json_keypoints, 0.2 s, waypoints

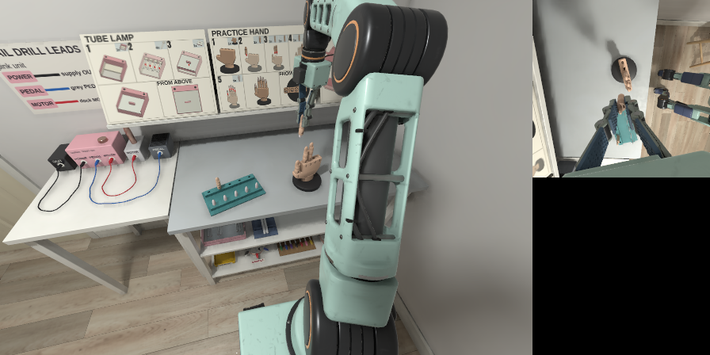R 584 -112 308, 0 1 -100, -95 -32 0, 17. Camera -1 121 662, 68 -12 -72, -18 -98 0
{"arm": {"points": [584.4, -112.5, 428.3, 601.5, -105.7, 308.3, 566.8, -117.6, 308.3]}}

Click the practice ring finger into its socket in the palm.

{"arm": {"points": [579.8, -158.8, 428.1, 588.7, -155.3, 308.0, 569.8, -161.7, 308.1]}}
